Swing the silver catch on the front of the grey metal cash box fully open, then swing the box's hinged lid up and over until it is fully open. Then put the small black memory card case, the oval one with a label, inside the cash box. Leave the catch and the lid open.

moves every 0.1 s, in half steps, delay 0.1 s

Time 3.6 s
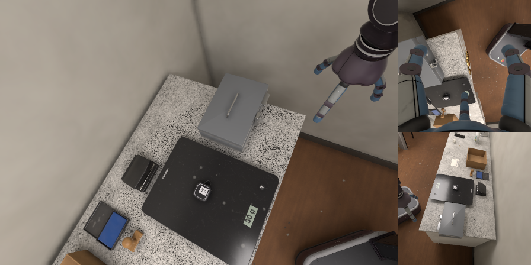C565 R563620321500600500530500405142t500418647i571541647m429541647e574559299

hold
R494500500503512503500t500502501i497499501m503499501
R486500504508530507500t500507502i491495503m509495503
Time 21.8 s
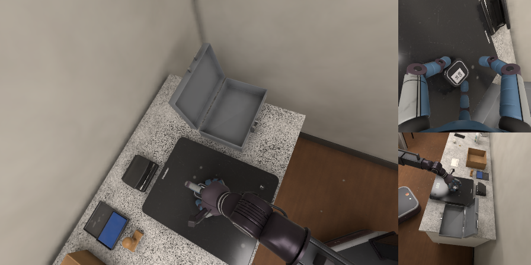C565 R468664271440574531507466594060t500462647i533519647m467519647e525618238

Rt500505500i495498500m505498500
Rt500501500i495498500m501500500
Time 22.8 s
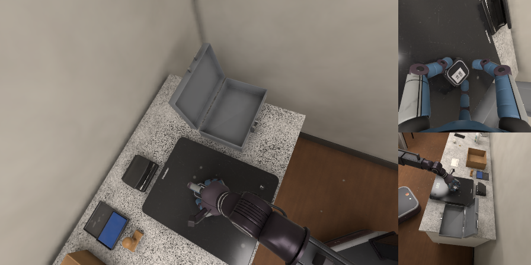C565 R468664271441575531507467594048t500465647i522512647m468519647e525618238

Ri496497500
Ri496497500
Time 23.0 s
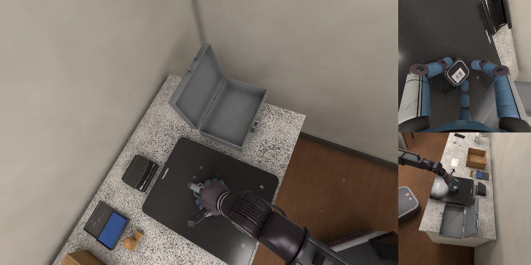C565 R468664271441575531506467594047t500465647i519511647m468519647e525618238

Ri496497500
Ri495498500
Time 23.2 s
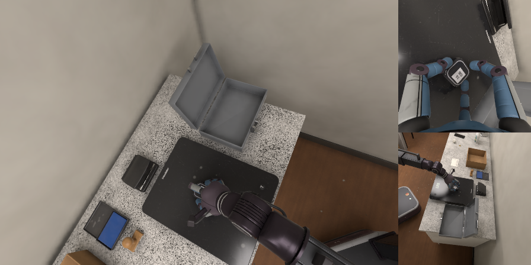C565 R468664271441575531506467594045t500465647i517509647m468519647e525618238

Ri495498500
Ri495498500
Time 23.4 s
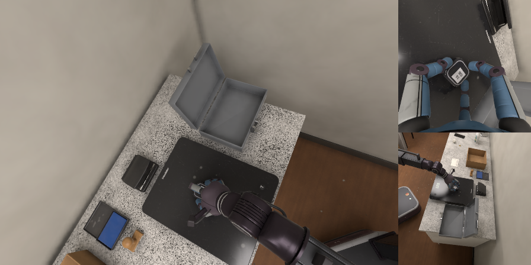C565 R468664271441575531506467594043t500465647i515508647m468519647e525618238

Ri495497500
Ri495497500
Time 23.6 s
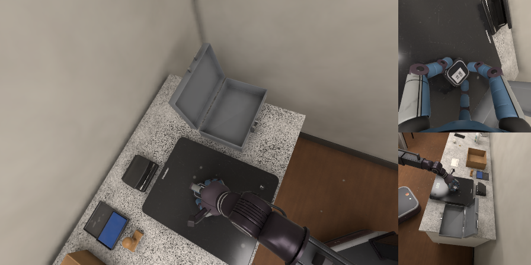C565 R468664271441575531506467594041t500465647i512507647m468519647e525618238

Ri495497500
Ri495497500
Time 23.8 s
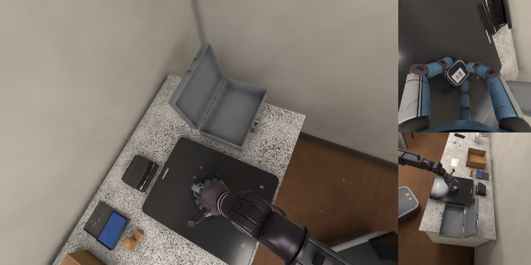C565 R468664271441575531506467594038t500465647i508505647m468519647e525618238

Rt500502499i498499499m502499499
Rt500505499i496497497m506496499
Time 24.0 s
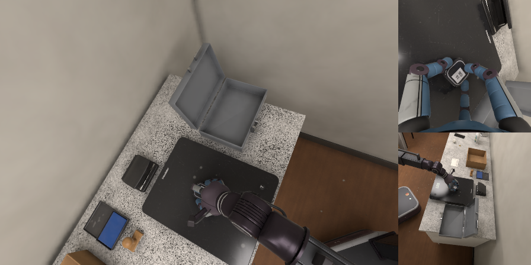C565 R468664271441575531506467594037t500465647i506504647m468519647e525618238

Rt500507498i494497495m508495497
Rm507495498
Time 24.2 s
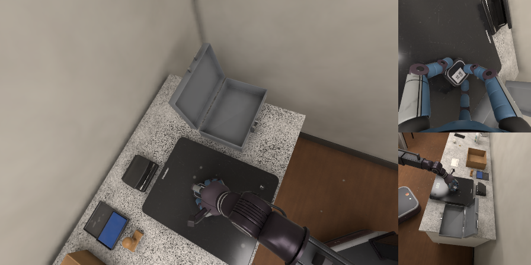C565 R468664271441575531506467594033t500466647i505503645m470519647e525618238

Ri497498498m507494498
Rt500506499m505493499
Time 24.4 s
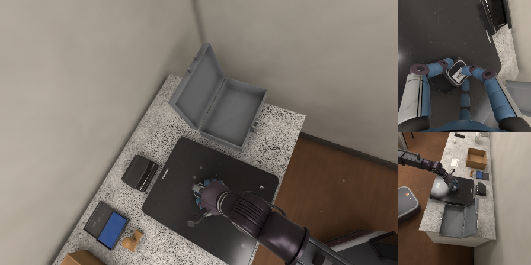C565 R468664271441575531506467594030t500467646i501501643m471519646e525618238

hold
hold
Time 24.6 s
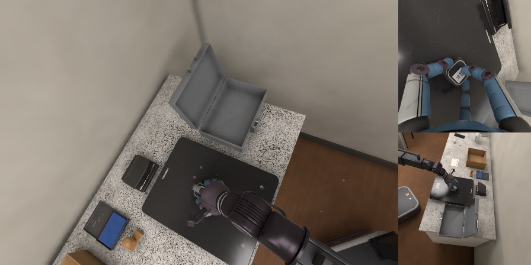C565 R468664271441575531506467594029t500467646i501500643m471519647e525618238

hold
R502486501505500510500
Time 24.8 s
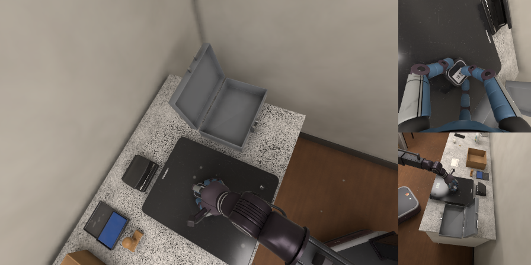C565 R468664271441575531506467594029t500467647i501500643m471519647e525618238

R506470506510500520500
R517454525516502528500
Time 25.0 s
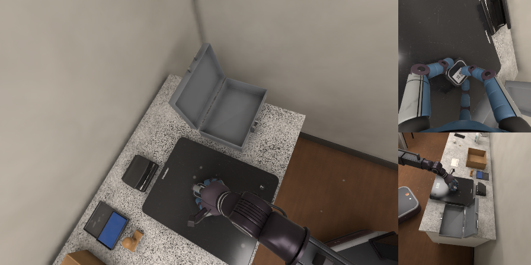C565 R468663271440574531507466594029t500467647i501500643m471519647e525618238

R530446548517504531500m505492497
R542450577516508528500
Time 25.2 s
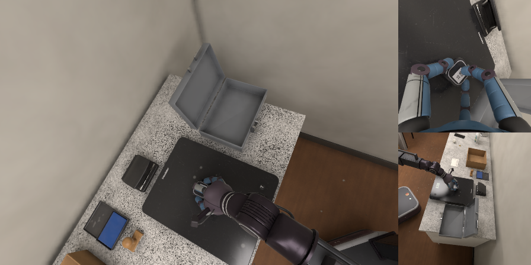C565 R469660273434567534510463592029t500467647i501500643m471519647e528618237

R549456599511510523500
R554466617509512518500
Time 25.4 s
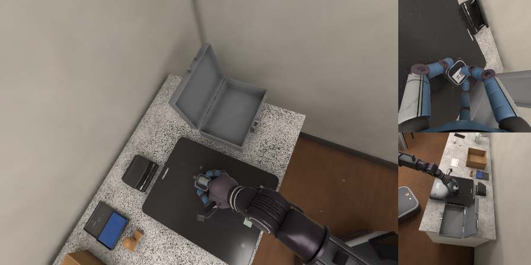C565 R473655281430559539516460590029t500467647i501500643m471519646e536618241

R554474628508514513500
R555482632506514508500
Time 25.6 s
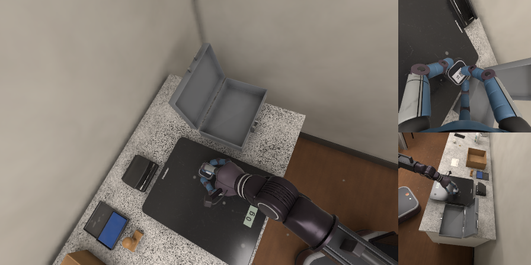C565 R476653288429557541519459589029t500467647i501500643m470519646e538618244

R555488632504514506500
R557494633503514503500
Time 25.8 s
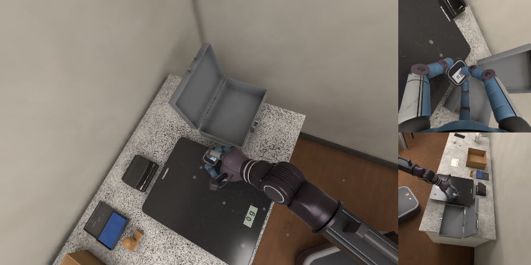C565 R480652298429554545524458588029t500467647i501500643m470519646e541618251

R557498633502514501500
R557502633501512498500
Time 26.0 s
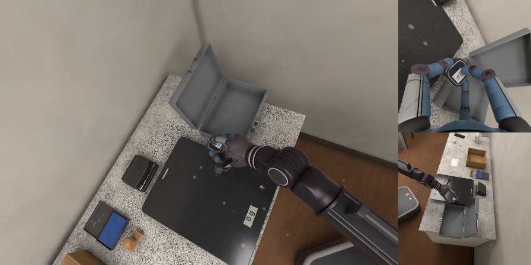C565 R485651308430553548527458587029t500467647i501500643m470519646e544618259

R556506635499512497500
R553510632496510494500
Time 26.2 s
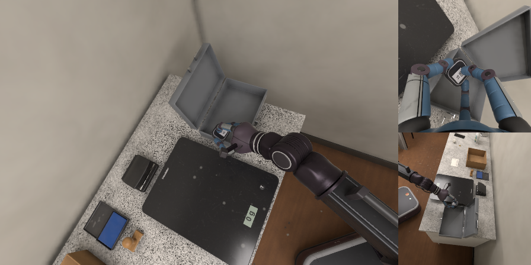C565 R489651319432554550530458586029t500467647i501500643m470519646e546618267

R550520627492510491500
R541536611487508483500
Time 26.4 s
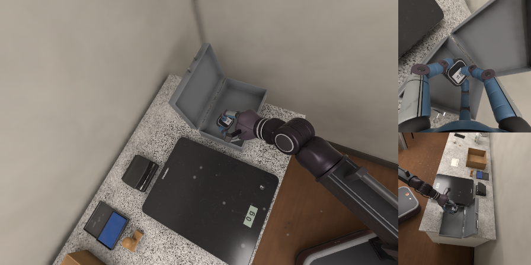C565 R493652329434555551531458585029t500467647i501500643m470519646e548618275

R528554592479506474500t500506498m505492499
R514566564473504466500
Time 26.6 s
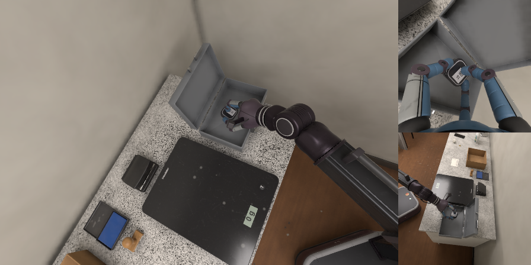C565 R496655338437559551532460586029t500467647i501500643m470519646e550618284

R504570539470502463500
R500562519472502465500
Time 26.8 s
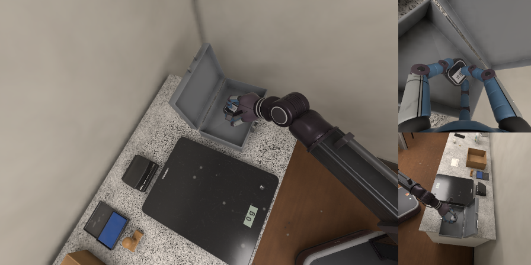C565 R498660343443568546529463589030t500467647i501500643m470518647e548618292

R497552508474502470500
R499540504479502474500
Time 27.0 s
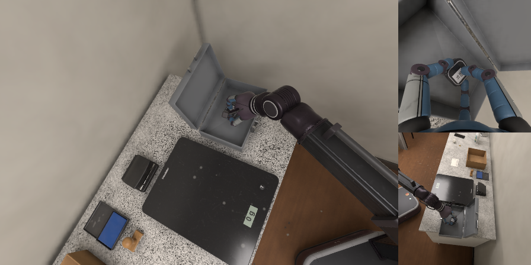C565 R498665344450576541526468591030t500467646i501500643m469518647e544618297

R497530503484500480500
R497520501490500486500
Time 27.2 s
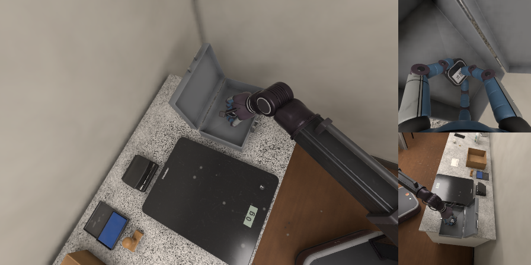C565 R498668344456582537524471593030t500467646i501500643m469518647e540618300

hold
hold
